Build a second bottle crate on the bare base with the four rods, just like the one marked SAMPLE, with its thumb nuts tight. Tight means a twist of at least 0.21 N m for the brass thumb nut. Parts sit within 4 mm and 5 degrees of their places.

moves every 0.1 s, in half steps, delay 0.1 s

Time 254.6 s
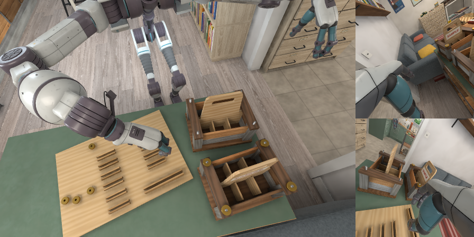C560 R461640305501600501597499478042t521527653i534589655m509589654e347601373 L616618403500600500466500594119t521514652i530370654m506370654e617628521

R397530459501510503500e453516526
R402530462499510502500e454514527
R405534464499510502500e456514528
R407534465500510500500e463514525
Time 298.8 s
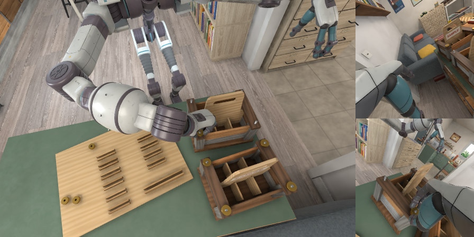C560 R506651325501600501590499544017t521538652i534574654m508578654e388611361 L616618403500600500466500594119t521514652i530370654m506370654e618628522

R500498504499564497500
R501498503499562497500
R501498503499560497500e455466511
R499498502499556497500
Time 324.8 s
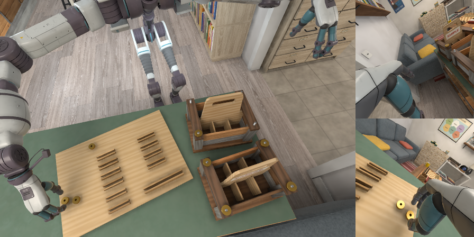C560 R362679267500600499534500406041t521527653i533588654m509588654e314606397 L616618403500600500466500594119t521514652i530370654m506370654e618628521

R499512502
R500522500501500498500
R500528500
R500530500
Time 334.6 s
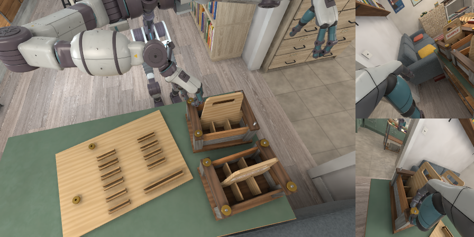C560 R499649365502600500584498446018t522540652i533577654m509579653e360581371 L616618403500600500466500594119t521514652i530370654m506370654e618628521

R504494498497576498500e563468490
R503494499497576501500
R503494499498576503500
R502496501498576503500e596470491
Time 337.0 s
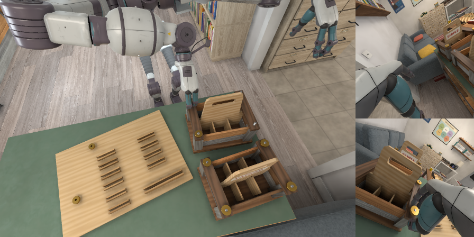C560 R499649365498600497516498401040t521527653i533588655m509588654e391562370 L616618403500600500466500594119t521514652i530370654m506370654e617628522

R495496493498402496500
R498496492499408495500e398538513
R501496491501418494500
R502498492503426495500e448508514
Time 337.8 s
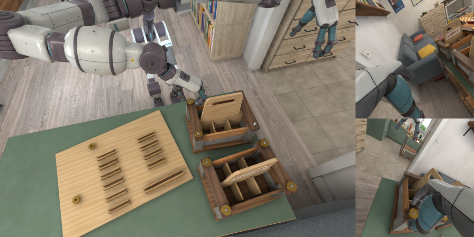C560 R499648363503600497598496479040t521527653i533588655m509588654e360570374 L616618403500600500466500594119t521514652i530370654m506370654e617628522

R499504502503442499500
R498502503504438498500
R500500504504434498500t500501500i501497499m500499500
R499500502503426499500t500505500i501494499m500495500
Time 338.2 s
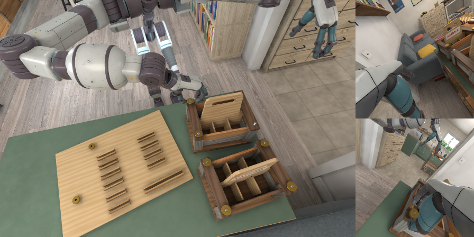C560 R499649364505600499597495524040t521528653i533588655m509588654e360587369 L616618403500600500466500594119t521514652i530370654m506370654e617628522

R500500500501418498500t500508500i500491500m500492500e561554475
R503502499501408498500t500510500i500489500m500490500e580542474
R503502499500400500500i500490500m500489500e603530474
R504502498500424504500t500503499i500501499m500500499
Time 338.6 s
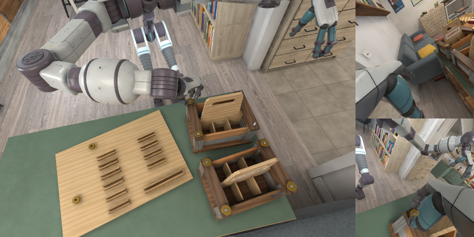C560 R498649364506600502563494577024t522533654i534577655m509579654e371599364 L616618403500600500466500594119t521514652i530370654m506370654e618628521

R504504498497468510500t500513496i499499498m500499498
R500506500494514510500t501526491i498494496m499494495
R499502502496552507500t502532488i498488496m499489495e456480509
R500500504501572503500t502529489e431476515
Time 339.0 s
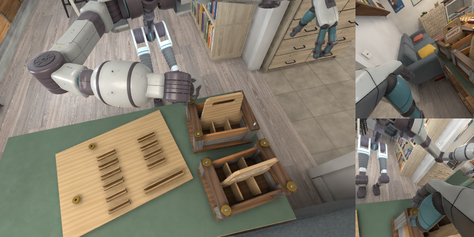C560 R498650364501600500553499585019t523537652i533575653m508578653e381600362 L616618403500600500466500594119t521514652i530370654m506370654e618628521

R501498505504578498500t502530489i498487496m500486495
R501496505502576497500e430468522
R500496507502576497500
R500496507502572497500e448450523
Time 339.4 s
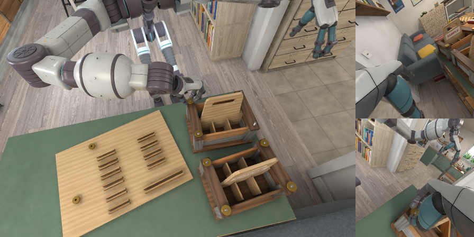C560 R498650364501600501590499543018t522538652i533574653m509578653e367594366 L616618403500600500466500594119t521514652i530370654m506370654e618628521

R500496507502566497500
R501496505501562498500e476436521
R500496504500558500500
R501496503500556500500
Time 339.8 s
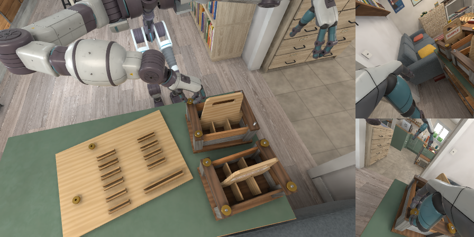C560 R499650364502600501600498495018t521538652i533574653m509579654e359582370 L616618403500600500466500594119t521514652i530370654m506370654e617628522

R502496501498558499500t505530489i499489496m499484493
R502496501498560499500e512486500
R504496498498562499500e517508491
R504494498498568499500
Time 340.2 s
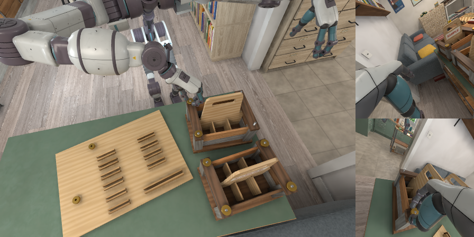C560 R499650364503600500589497454017t522539652i534574653m509578654e360575372 L616618403500600500466500594119t521514652i530370654m506370654e618628521

R504494498497574498500
R503494499497576501500e564474489
R500496500499578502500
R499498502498580503500e591464490
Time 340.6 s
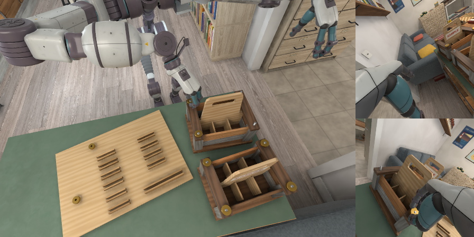C560 R499649364503600498552497414017t524539652i534574653m509578654e369574370 L616618403500600500466500594119t521514652i530370654m506370654e618628521

R498498503500580504500
R500498504500578504500e600472495
R499500506500578504500t501526490
R499500506500580504500t500513496i499494498m500492497e596492498
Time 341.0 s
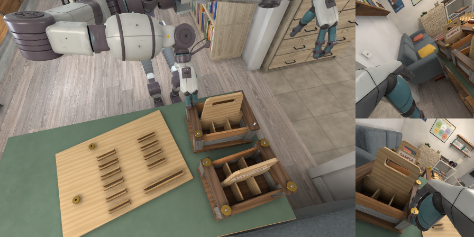C560 R499649364501600498496498400017t524540652i534576654m509579654e388569368 L616618403500600500466500594119t521514652i530370654m506370654e618628521

R500500507502580504500t499500500i500499500m500499500
R501500503502558504500t499499500i499500500m500501500e562500501
R500502500503528502500i499500500
R498502499t500499500
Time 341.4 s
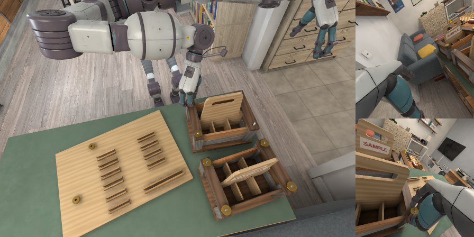C560 R499649364500600499450499413021t524538653i534577654m509581654e404568367 L616618403500600500466500594119t521514652i530370654m506370654e618628521

Rt500499500i500501500m500500499
R500502500t500494500i500505500m500504500
Rt498489500i500510500m500509500
Rt498491500i500510500
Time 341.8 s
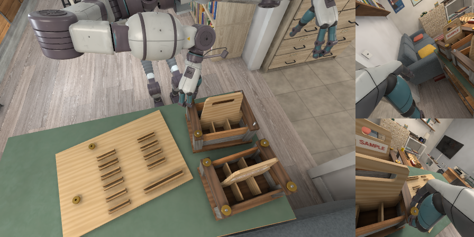C560 R499650364499600500449500414027t524534653i534581654m509583654e405569367 L616618403500600500466500594119t521514652i530370654m506370654e618628521

Ri500506500m500504500
R500500500500498500500t499499500m500500501
R499500502500464500500m500499500
R497498505497420501500m500499500e427494502
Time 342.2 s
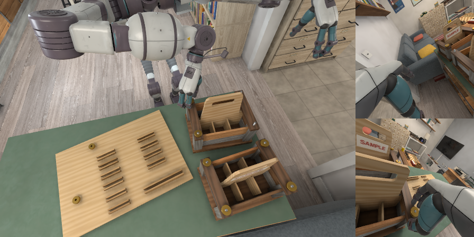C560 R499650364499600500452500412041t522527653i534589654m509589655e405569367 L616618403500600500466500594119t521514652i530370654m506370654e618628521

R494496506496398500500
R493496505496394500500e381512505
R493498500497396498500e374520510
R495496497498398496500
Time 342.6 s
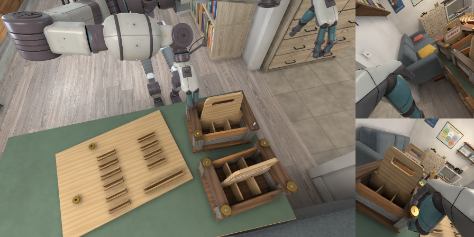C560 R499649365498600496524497403041t522527653i534589654m509588654e386569368 L616618403500600500466500594119t521514652i530370654m506370654e618628522

R497496494500404496500e386532517
R498498492501412494500
R502496492501422494500
R503498495502430497500e458522508
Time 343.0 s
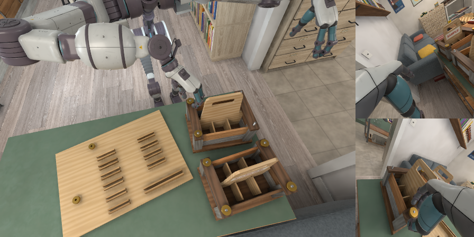C560 R498649364502600495581496441041t522527653i534589654m509588654e364574371 L616618403500600500466500594119t521514652i530370654m506370654e618628522

R503500495502436497500
R504500498504440498500
R503500499503442499500
R501502503503440499500e497570485
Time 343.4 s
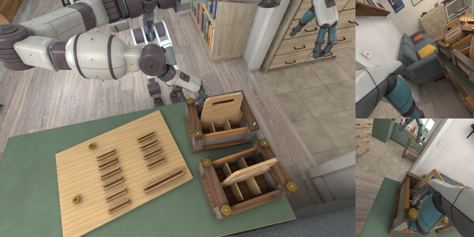C560 R499649364504600497599496485041t522527653i534589654m509588654e358579372 L616618403500600500466500594119t521514652i530370654m506370654e618628521

R498502503503436499500
R496502502504432498500
R500500504504430498500
R501502503503422499500t499502500i500498500m500497500e557548478
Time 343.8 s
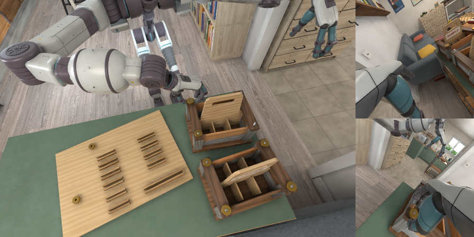C560 R499649364505600500594495533041t522527653i534589654m509588654e360593368 L616618403500600500466500594119t521514652i530370654m506370654e618628521

R502500501501410498500t499505500i500494500m500493500
R503500499500402500500t500509500i500491500m500490500e597530476
R502504497501398503500t500510500i500490500m500489500
R502502497499416506500t500509500i500489500m500495500e601504485
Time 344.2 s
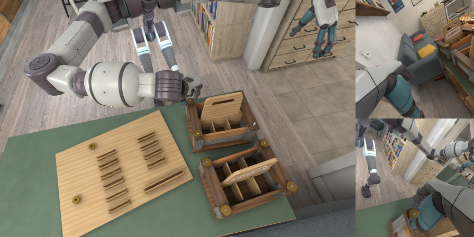C560 R498649364506600503553495585028t522533653i534582654m509580654e375603363 L616618403500600500466500594119t521514652i530370654m506370654e617628521

R501506498495458509500t499496500i499496500m500495500
R500504500493504508500i499496500m500500499
R499504502497544505500t500511497i499496498m500494497e460488505
R497502501501568503500t502526493i498490496m499489495
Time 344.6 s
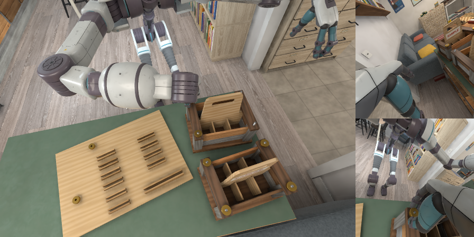C560 R499650364501600501535499594024t521531653i534575655m509577654e387603361 L616618403500600500466500594119t521514652i530370654m506370654e617628522

R498498499502578501500t504537488i498486494m499483493e420488514
R499496502501578498500t504533488
R498496503502578497500i498486495m499482492e421476521
R500494504503576495500
